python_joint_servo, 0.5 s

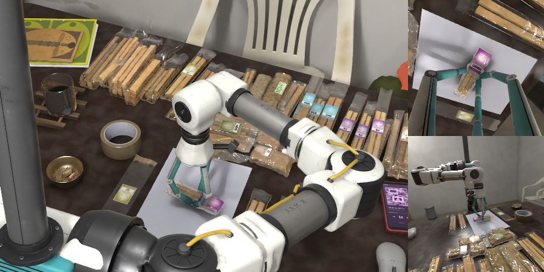R joints 86 34 -88 98 -100 87 72, 515 -58 761, 0 0 -100, -99 13 0, 22, tips 0 -29 199, 6 10 196, -5 10 196. Torso joints 255. Camera -402 -393 1899, 68 24 -69, 34 -94 2
arm.servo_j([1.499, 0.589, -1.538, 1.706, -1.742, 1.521, 1.249])
arm.gripper.move(0.022)
arm.move_thumb(0.000, -0.029, 0.199)
arm.move_index(0.006, 0.010, 0.196)
arm.move_middle(-0.005, 0.010, 0.196)
torso.move(0.255)

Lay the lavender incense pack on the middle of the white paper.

arm.servo_j([1.494, 0.588, -1.540, 1.702, -1.747, 1.516, 1.247])
arm.gripper.move(0.007)
arm.move_thumb(0.000, -0.011, 0.195)
arm.move_index(0.000, 0.000, 0.192)
arm.move_middle(0.001, -0.002, 0.192)
